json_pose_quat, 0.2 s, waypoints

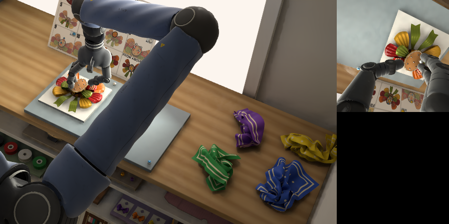R 695 30 80, 0 0 -100, -31 95 0, 44, tips 0 15 160, 15 82 178, -15 81 178. Camera -436 -730 1416, 63 27 -73, 47 -88 8
{"arm": {"position": [0.695, 0.030, 0.080], "rotation": [0.001, 0.158, -0.987, 0.002], "gripper": 0.044, "thumb": [0.000, 0.015, 0.160], "index": [0.015, 0.082, 0.178], "middle": [-0.015, 0.081, 0.178]}}

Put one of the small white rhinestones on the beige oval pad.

{"arm": {"gripper": 0.045, "thumb": [0.000, 0.015, 0.159], "index": [0.015, 0.078, 0.179], "middle": [-0.015, 0.084, 0.177]}}
